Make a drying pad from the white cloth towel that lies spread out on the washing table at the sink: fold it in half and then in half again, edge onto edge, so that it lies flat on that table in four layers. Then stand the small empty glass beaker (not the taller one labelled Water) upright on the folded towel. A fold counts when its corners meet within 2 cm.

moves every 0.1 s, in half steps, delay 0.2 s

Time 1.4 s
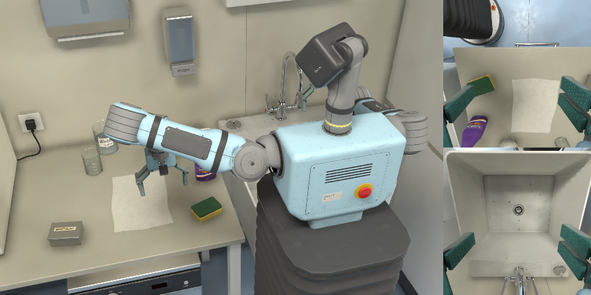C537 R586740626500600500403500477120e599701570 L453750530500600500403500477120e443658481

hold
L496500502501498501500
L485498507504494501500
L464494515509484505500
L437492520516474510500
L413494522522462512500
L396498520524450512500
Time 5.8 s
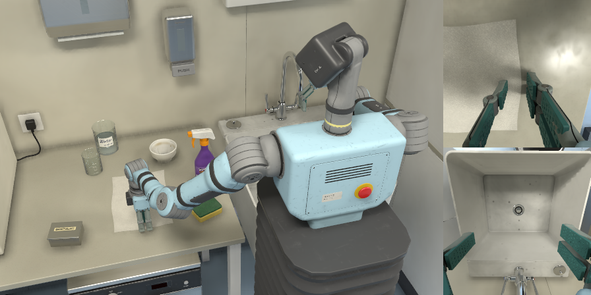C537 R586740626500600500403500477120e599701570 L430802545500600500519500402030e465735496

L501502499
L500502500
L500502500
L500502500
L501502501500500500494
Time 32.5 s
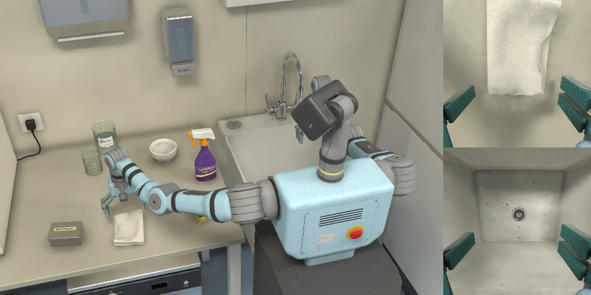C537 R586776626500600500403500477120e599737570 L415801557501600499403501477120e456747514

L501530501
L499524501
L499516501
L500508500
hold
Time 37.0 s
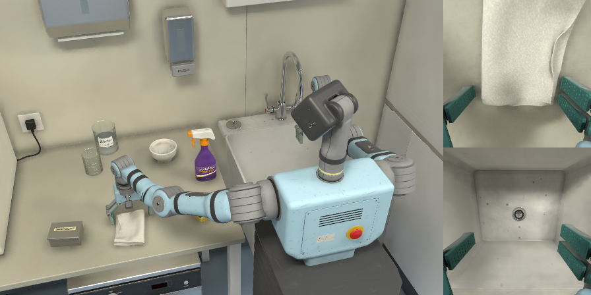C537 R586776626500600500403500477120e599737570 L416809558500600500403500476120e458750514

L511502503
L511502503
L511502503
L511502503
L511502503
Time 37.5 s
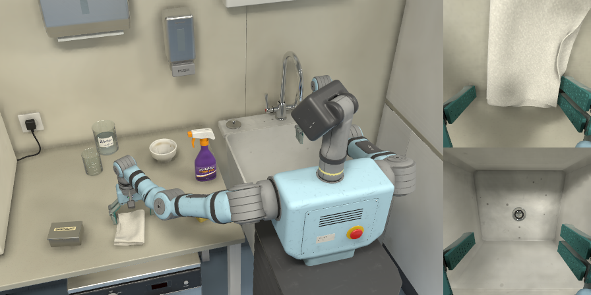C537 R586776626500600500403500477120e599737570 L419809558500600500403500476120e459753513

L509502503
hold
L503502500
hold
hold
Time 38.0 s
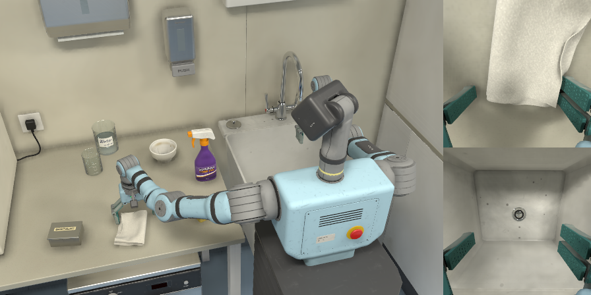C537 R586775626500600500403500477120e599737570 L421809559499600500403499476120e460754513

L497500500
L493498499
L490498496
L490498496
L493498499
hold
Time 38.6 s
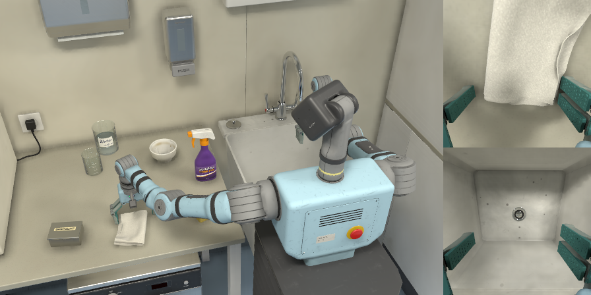C537 R586776626500600500403500477120e599737570 L419809558500600500403500476120e459752513

hold
hold
L500488500
L500474500
L501458499
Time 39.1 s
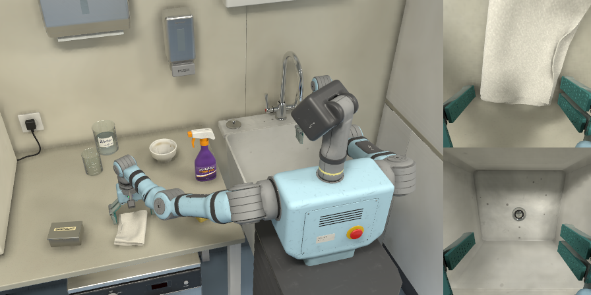C537 R586776626500600500403500477120e599737570 L419808558500600500403500476120e459752513

L503448500501498499500
L507450501504492496500
L511456503505484491500
L514468502508476488500
L518478504511472486500
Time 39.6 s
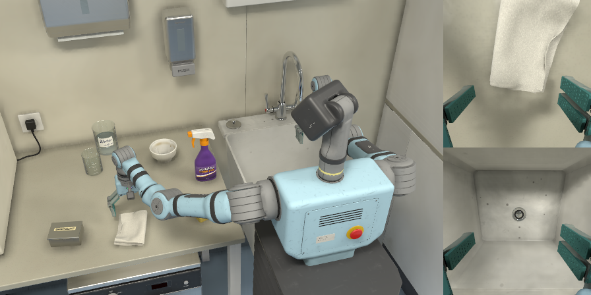C537 R586776626500600500403500477120e599737570 L420797559501600502404501472120e456750511

L521484504514468483500
L524488504512468481495
L524490504511470480500
L526490502511468480500
L527490501509468479500
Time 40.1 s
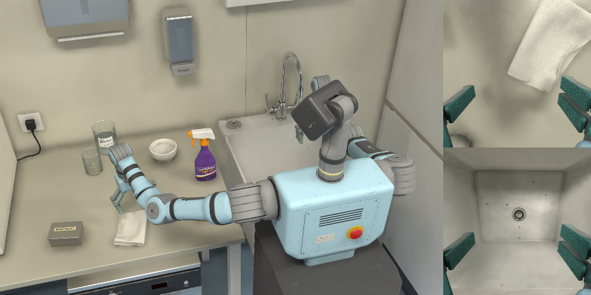C537 R586776626500600500403500477120e599737570 L425791560511598514416517448116e454751505

L528492499506470476500
L528492499506472476500
L531494499505470474496
L531494496502470474500
L531492496502472474500
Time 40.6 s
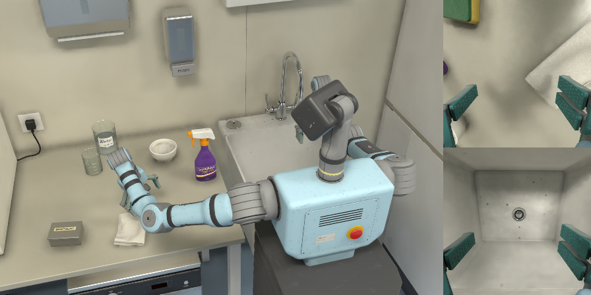C537 R586776626500600500403500477120e599737570 L432789560524594526439535429115e451753497

L531494496501474473500
L531496496499474472500
L531498496499474472500
L534500493498474470500
L532500492496476469500
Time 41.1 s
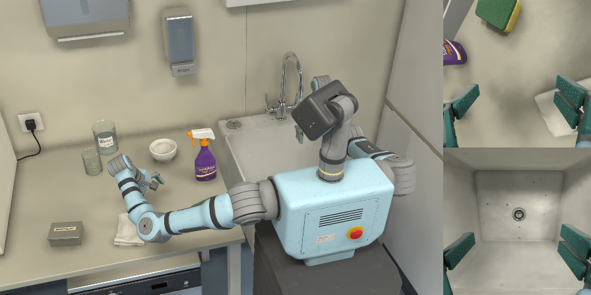C537 R586776626500600500403500477120e599737570 L440788559536587534469546417111e449753489

L532500492495476470495
L532502492492476470500
L531502491492478470500
L531502491492478468500
L531502491491480469494
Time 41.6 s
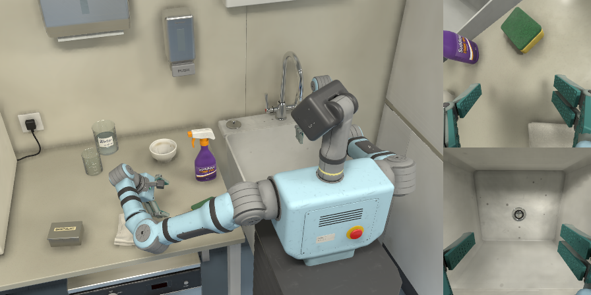C537 R586775626500600500403500477120e599737570 L449788558549577540501546411106e449754481

L531504491489480471500
L531504491488480469500
L528506491488482469500
L527506489488482469500
L527508489485482469500
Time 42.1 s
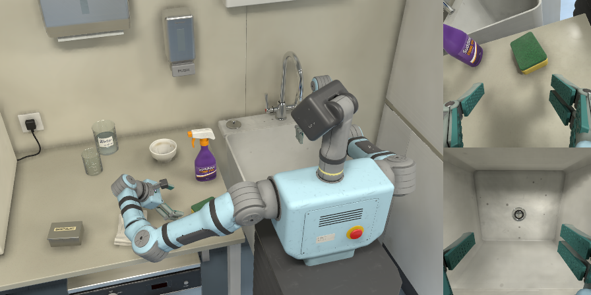C537 R586776626500600500403500477120e599737570 L457789555561566544529533410100e449754476

L528508488485484469500
L527508489485484469500
L524508490485486472500
L518506492487490479500
L514504494491494486500
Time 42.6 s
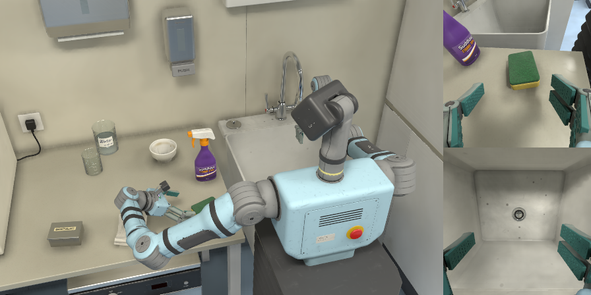C537 R586776626500600500403500477120e599737570 L464791553570554547550509414100e450757471

L507502498497496492500
hold
hold
hold
L506508503499502501495
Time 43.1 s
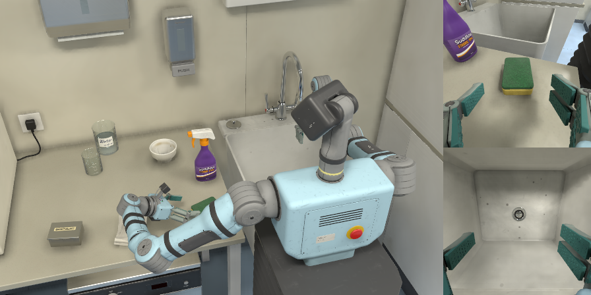C537 R586776626500600500403500477120e599737570 L467792552573550547555500416100e451758471

L514520508499502501485
L520528514501500501500
L522530515
L520528514
L519522512
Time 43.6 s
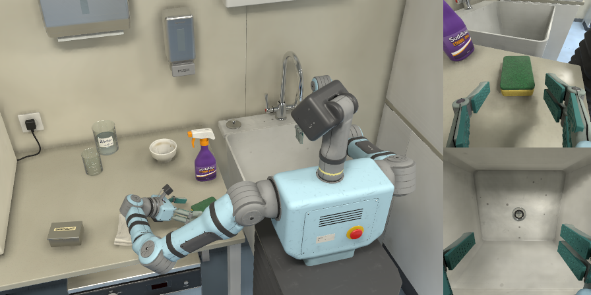C537 R586776626500600500403500477120e599737570 L470797554573550547554500416085e455763473

L516514510
L510508507
L504504501
hold
L500500500
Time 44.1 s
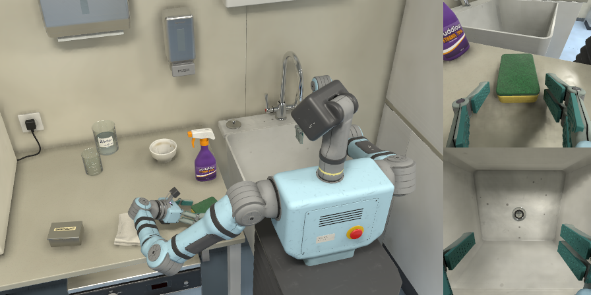C537 R586776626500600500403500477120e599737570 L474801557573550547554501416085e458767475

L500500500500500500470
hold
hold
hold
hold
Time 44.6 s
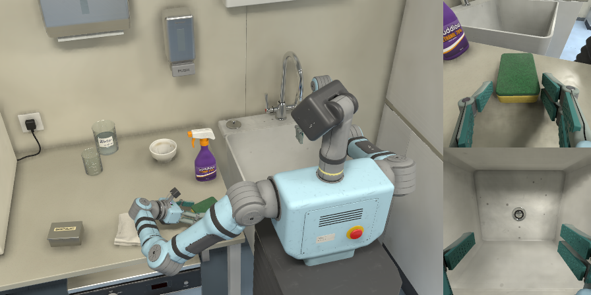C537 R586776626500600500403500477120e599737570 L474802557573550547554501416059e458767475

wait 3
L500500500500500500490
L500500500500500500490
L501500501500500500490
L501500501499500501490
hold
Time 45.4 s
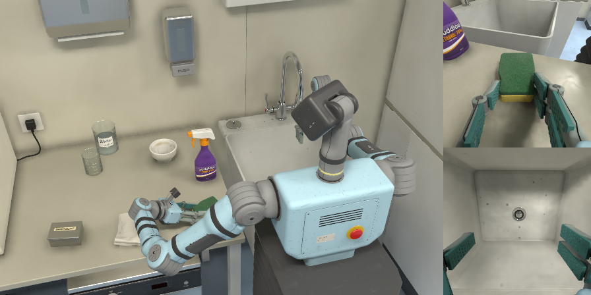C537 R586775626500600500403500477120e599737570 L474801556573550547554501416046e458767475

L500500500500500500495
hold
L500502500500500500490
L500502500500500500490
L501502501500500500507
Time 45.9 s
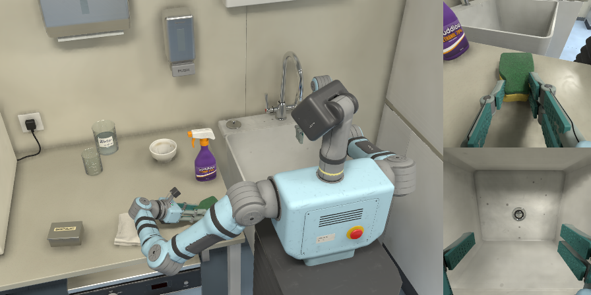C537 R586775626500600500403500477120e599737570 L474801556573550547554500416034e457767475

hold
hold
L500500500500500500497
hold
hold
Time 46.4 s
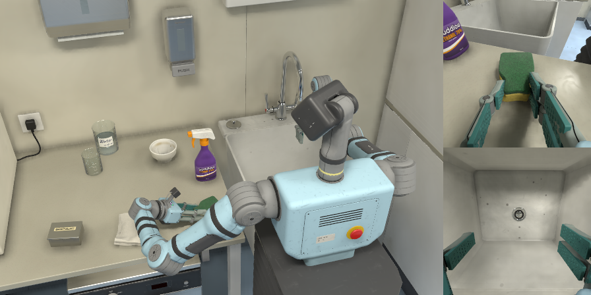C537 R586775626500600500403500477120e599737570 L474801557573550547554500416038e458767475

L500494500500500500510
L499486499
L496474499
L490462499
R501498501 L483456503502498504497
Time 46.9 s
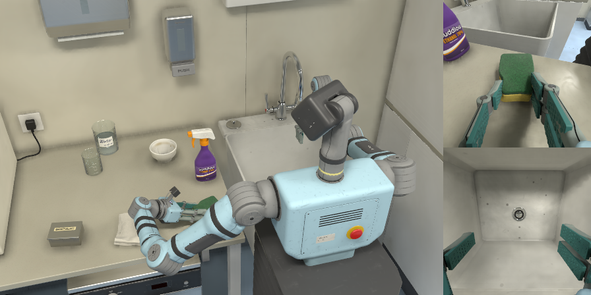C537 R586776626500600500403500477120e599737570 L473799556573550547554500416047e456765475

R503494503503500500500 L476456508504498507500
R506488506503502500500 L464462515509496511500
R509482511504502501500 L452470521512492517500
R512476514507502501500 L441480530513490524500
R513472515507504501500 L434488534515488528500
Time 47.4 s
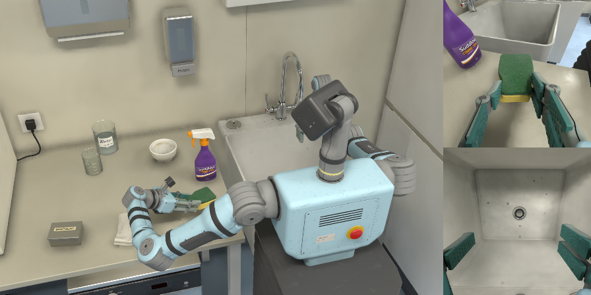C537 R587774627500600501403500478120e600735571 L466789559567554551556508417045e451757474

R516468518508504500500 L429490534516488529500
R517462519508504500500 L426490534516488532500
R517458519510504501500 L424488530515486534500
R519456521511504503500 L424484527515486534500
R522454521513506501500 L421480525515488534500
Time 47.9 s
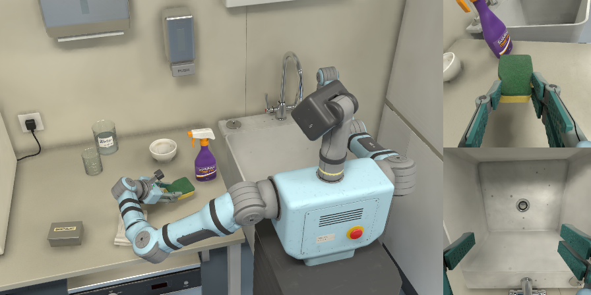C537 R591765632499600509402501481120e602731572 L448785567547561564558533426045e448754477

R522450521513506501500 L421478522515488534500
R523448519513506501500 L420476520514486535500
R524446518513504501500 L420476518512486534500
R524446518513504501500 L418474516511484532500
R524446518513506501500 L418476516509480528500
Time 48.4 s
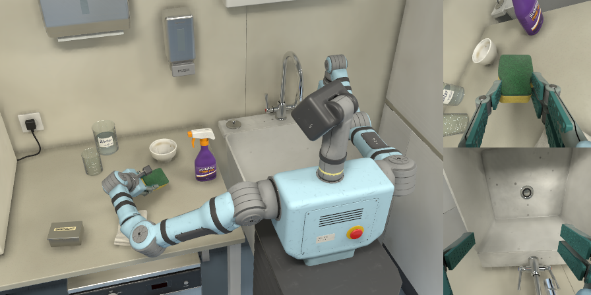C537 R596752637498598520401501486120e606725574 L427779573522562575551558437045e447750479

R526448516513506501500 L416478516509474525500
R526450514513506501500 L416482516506470522500
R524448512513506501500 L414482515506466520500
R524450509511506503500 L414482515508464518500
R521456507510504501500 L417482512508464518500
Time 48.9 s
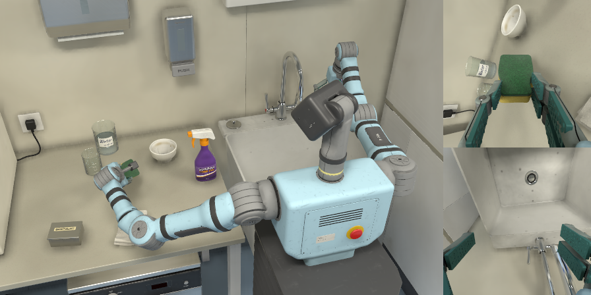C537 R603737641498595532400501491120e609717575 L405774577492558581547573451045e447749485

R519460507510504501500 L421480510506464517500
R519464507510504501500 L422476509508464518500
R517466505507504501500 L425472509508466518500
R514472502506502500500 L428468509509466520500
R511478503506502500500 L432462510508466521500
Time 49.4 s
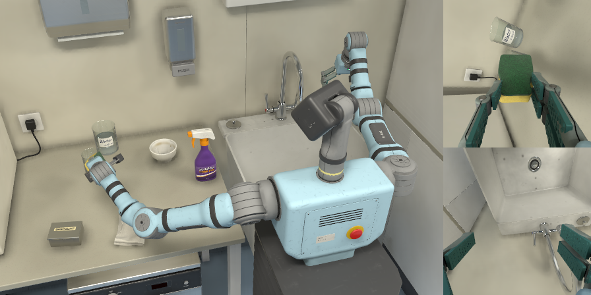C537 R608726643498591541400500495120e612712575 L384768580460550577548583471045e448748495

R509484503 L440454514508468524500
R506490500501502501500 L448448520508470524500
R503496500 L460438528508472527500
L473428535508478530500
L490422543506484531500
